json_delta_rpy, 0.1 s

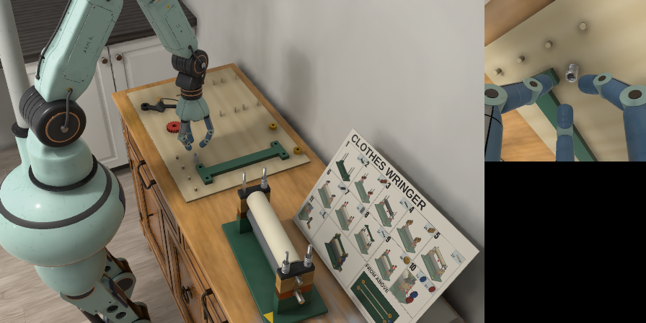R 348 38 83, -7 -14 -99, 85 51 -13, 30, tips 0 -23 146, 20 12 147, -20 11 147. Base. Camera -50 -1070 1061, 33 67 -67, 90 -44 1

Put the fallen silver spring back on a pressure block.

{"arm": {"position": {"x": 0.3, "y": -1.0, "z": -7.0}, "rotation": {"roll": 1.4, "pitch": -0.9, "yaw": -0.9}, "middle": {"middle_x": -0.2, "middle_y": 1.1, "middle_z": 0.0}}}
